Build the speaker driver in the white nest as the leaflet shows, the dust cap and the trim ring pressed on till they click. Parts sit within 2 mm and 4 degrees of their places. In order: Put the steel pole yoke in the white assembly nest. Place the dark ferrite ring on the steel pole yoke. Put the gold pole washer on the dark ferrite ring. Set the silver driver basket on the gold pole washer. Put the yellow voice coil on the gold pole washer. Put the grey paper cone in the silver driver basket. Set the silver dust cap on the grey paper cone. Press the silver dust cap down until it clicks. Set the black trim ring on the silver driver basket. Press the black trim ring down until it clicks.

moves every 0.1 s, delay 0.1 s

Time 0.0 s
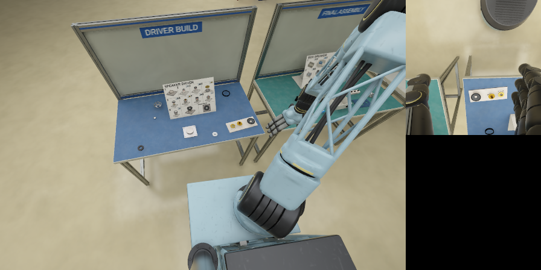C559 R625702383500600500401500487152t500408676i530590678m500590678r470590678e597532336

hold
B504500501
B514500503
B528500507
B541500510
B552501513
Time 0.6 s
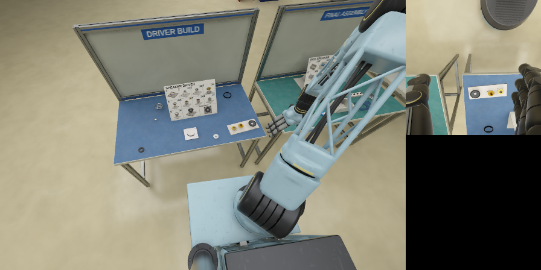C558 R625702384500600500401500487152t500408676i530590678m500590678r470590678e597532334

B560501515
B565501516
B565501515
B562501515
B556501513
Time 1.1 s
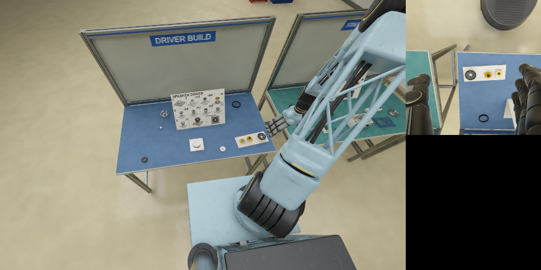C559 R625703383500600500401500487152t500408676i530590678m500590678r470590678e598532332

B547501511
B535500508
B520500504
hold
hold
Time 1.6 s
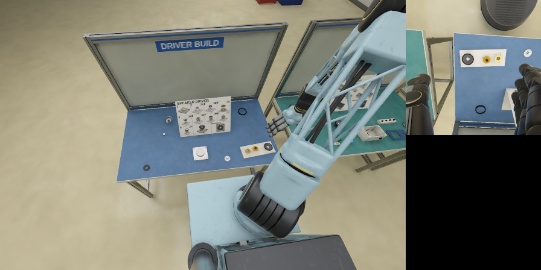C559 R625703383500600499401500487152t500408676i530590678m500590678r470590678e597532335

hold
hold
hold
hold
hold
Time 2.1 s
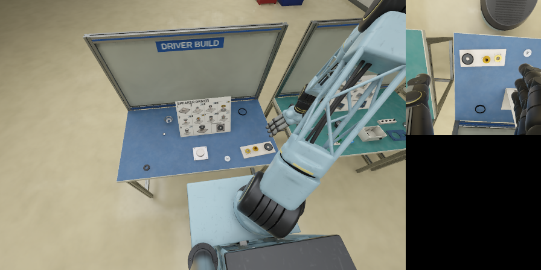C559 R625702383500600500401500487152t500408676i530590678m500590678r470590678e597532335

hold
hold
R500501500
R500504500e500504500
R500509500e500509500
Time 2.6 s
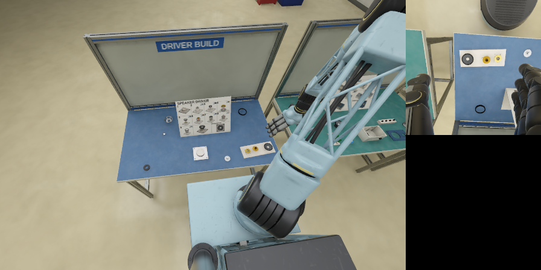C559 R625703383500600500401500487152t500408676i530590678m500590678r470590678e597532336

R500514500e500515499
R500519500e500519499
R500524500e500523501
R500528500e501526503
R500528500e502526503
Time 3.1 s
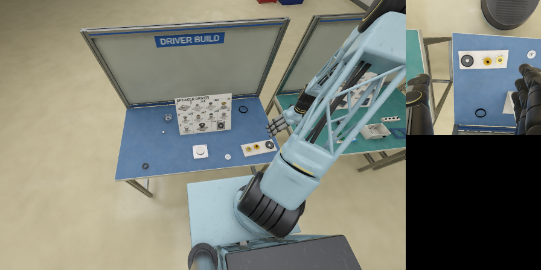C559 R625703383500600500401500487152t500408676i530590678m500590678r470590678e597531336

R500525499e501524501
R500522500e500522500
R499521500e500522500
R499520500e500521499
R500521500e500521500
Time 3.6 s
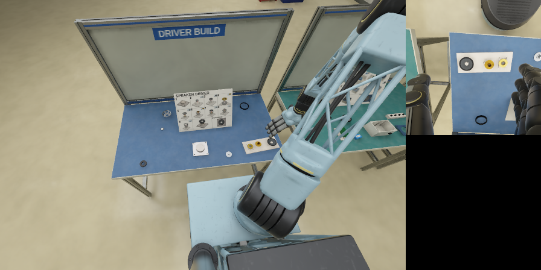C559 R625704383500600500401500487152t500408676i530590678m500590678r470590678e598532337

R500521500e500521500
R500521500e500521500
R500521500e500521500
R500520499e500521500
R500520500e499520499
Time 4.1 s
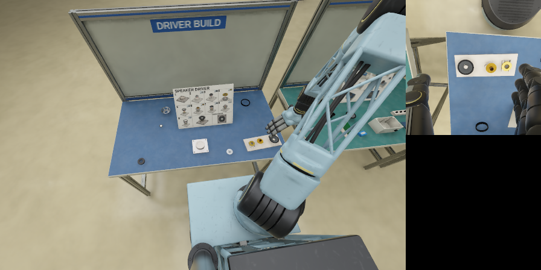C559 R625704383500600500401500487152t500408676i530590678m500590678r470590678e598532337

R500520500e499521499
R500521500e499522499
R500522500e500522500
R500523500e501523501
R500522500e500522500
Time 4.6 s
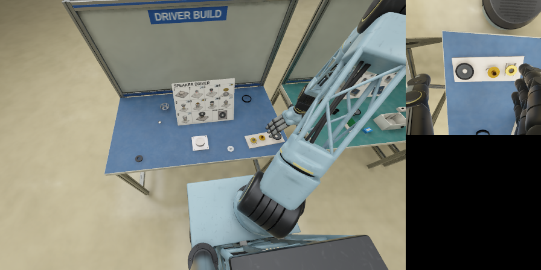C559 R625704383500600500401500487152t500408676i530590678m500590678r470590678e597531337

R500522500e500522500
R500521500e499521499
R500520500e499521498
R500516500e497519496
R499511499e498513497
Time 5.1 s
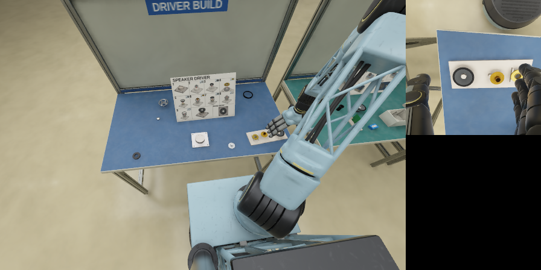C559 R625703383500600500401500487152t500408676i530590678m500590678r470590678e597531336

R499506500e499507499
hold
hold
hold
hold
Ri500502499r500502499
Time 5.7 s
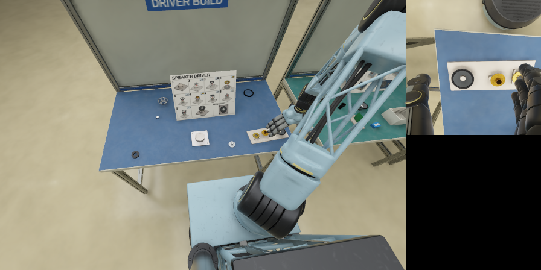C559 R625702383500600500401500487152t500408676i530590678m500590678r470590678e597531336

Ri500511495r500511495
Ri500517491r500517491
Ri500523487r500523487
Ri500521487r500521487
Ri500519487r500519487
Ri500512491r500512491
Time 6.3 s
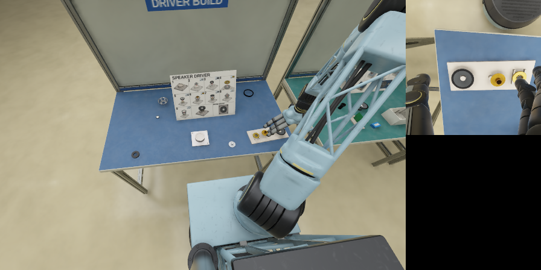C559 R625702383500600500401500487152t500407676i530613666m500590678r470613666e597531336

hold
hold
R492501498
R481501496500499500500t500502500m500499500
R468500494500497500500t500505500m500495500
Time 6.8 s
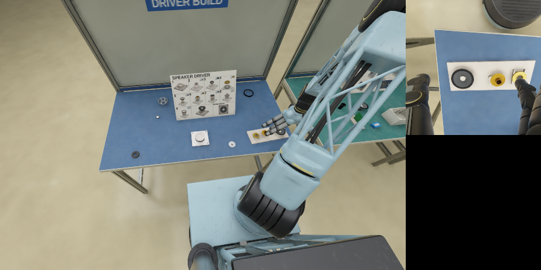C559 R624702383500600500401500487152t500407676i530624658m500590678r470623658e596531336

R460498493500496499500t500508500m500492500
R452498491500496500500t500510500m500490500
R447499490500495500500t500511499m500490499
R444498491500494500500t500509499m500489499
R443498492500494500500t500507500m500489500
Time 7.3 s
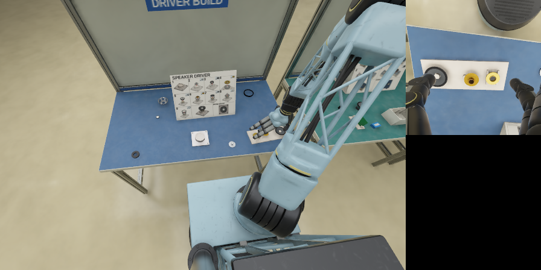C559 R603702379500600500402500480136t500419676i530623658m500578679r470623658e585527336

R443499492501494500500t500506500m500489500
R444501490500494500500t500506500m500489500
R444502490500494500500t500507500m500489500e461496505
R443504491500494500500t500508500m500489500
R444508490500494500500t500508500m500489500
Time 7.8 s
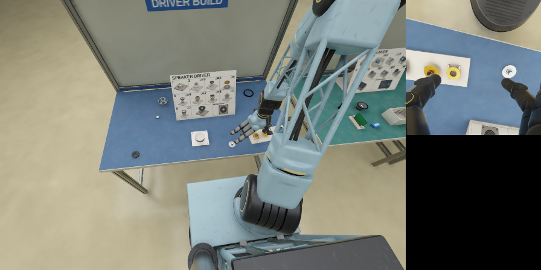C559 R574702375501600501405502470110t500428676i530623658m500562678r470623658e566523338

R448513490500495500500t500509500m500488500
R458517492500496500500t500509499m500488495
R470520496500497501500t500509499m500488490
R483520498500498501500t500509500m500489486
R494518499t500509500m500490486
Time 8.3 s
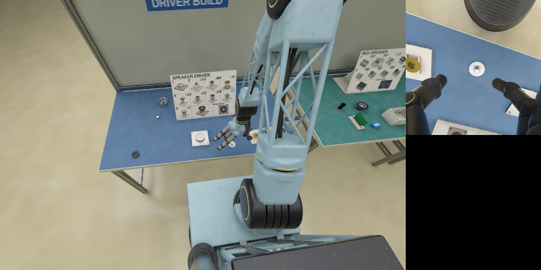C559 R551709370502600501407502462080t500440676i530623658m500543674r470623658e549526345

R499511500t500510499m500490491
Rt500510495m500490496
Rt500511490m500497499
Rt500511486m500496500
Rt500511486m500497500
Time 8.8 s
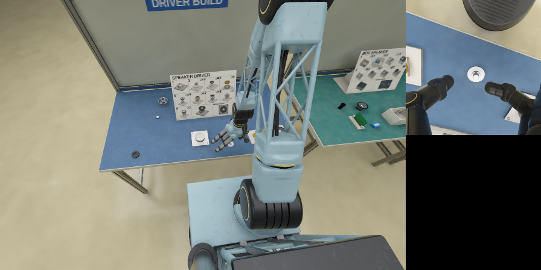C559 R549714370501600502408502462051t500454672i530623658m500529660r470623658e547530350

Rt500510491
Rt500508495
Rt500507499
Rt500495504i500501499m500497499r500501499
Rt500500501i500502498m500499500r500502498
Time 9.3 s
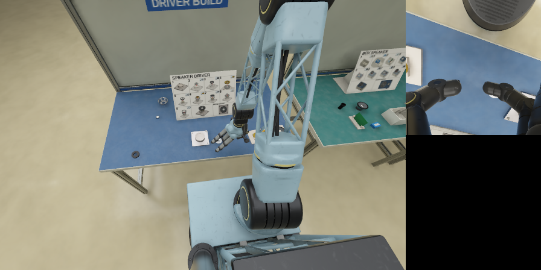C559 R549714370501600502408502462034t500469657i530623658m500526660r470623658e547530349

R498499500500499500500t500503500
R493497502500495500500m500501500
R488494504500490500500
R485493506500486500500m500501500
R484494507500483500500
